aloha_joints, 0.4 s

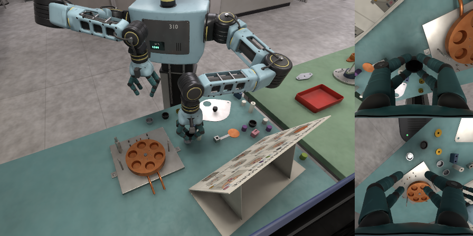R joints 118 28 -102 122 112 -79 -1, 331 -40 1072, 1 0 -100, 0 100 0, 41, tips 19 -28 131, 19 29 131, -19 29 131, -19 -29 131. L joints 74 45 -77 110 -100 95 -14, 440 155 972, 0 1 -100, 22 -98 -1, 8, tips 19 13 129, 19 -12 129, -19 -13 130, -19 14 130. Torso joints 734. Base. Camera 911 220 1555, -67 -16 -72, -20 98 -3
[1.297, 0.791, -1.349, 1.926, -1.748, 1.665, -0.248, 0.08, 0.019, 0.013, 0.129, 0.019, -0.012, 0.129, -0.019, -0.013, 0.130, -0.019, 0.014, 0.130, 2.067, 0.494, -1.773, 2.134, 1.958, -1.382, -0.011, 0.37, 0.019, -0.028, 0.131, 0.019, 0.029, 0.131, -0.019, 0.029, 0.131, -0.019, -0.029, 0.131, 0.734, 0.000, 0.000, 0.000]

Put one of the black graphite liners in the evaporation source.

[1.346, 0.401, -1.385, 1.641, -1.778, 1.681, -0.145, 0.00, 0.018, 0.007, 0.127, 0.019, -0.001, 0.125, -0.019, -0.001, 0.125, -0.019, 0.001, 0.124, 1.997, 0.604, -1.904, 2.330, 1.775, -1.279, 0.067, 0.22, 0.019, -0.023, 0.131, 0.019, 0.022, 0.130, -0.019, 0.022, 0.130, -0.019, -0.022, 0.130, 0.735, 0.000, 0.000, 0.000]
